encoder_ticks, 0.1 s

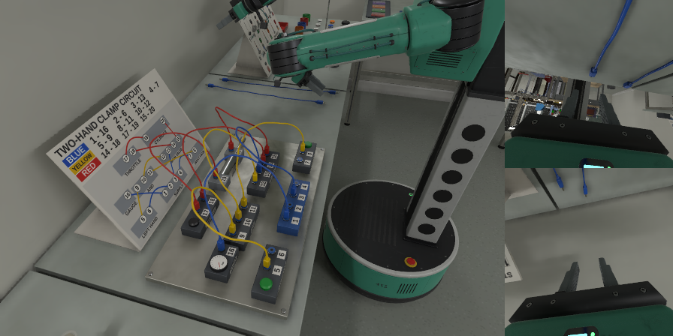R joints 95 18 -102 84 41 -61 -99, 803 -27 261, 81 4 -58, -5 100 0, 39. L joints 76 14 -106 84 130 -87 67, 401 -13 61, -81 -6 -59, 7 -100 0, 40. Torso joints 661. Base. Camera 242 1204 684, 26 -72 -65, -94 -34 -1
3123,2257,891,3002,2511,1349,926,39,2910,2205,844,3000,3523,1056,2807,40,661,0,0,2048

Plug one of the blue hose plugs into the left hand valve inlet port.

3123,2256,891,3002,2511,1349,926,39,2909,2204,844,2998,3523,1056,2807,23,661,0,0,2048
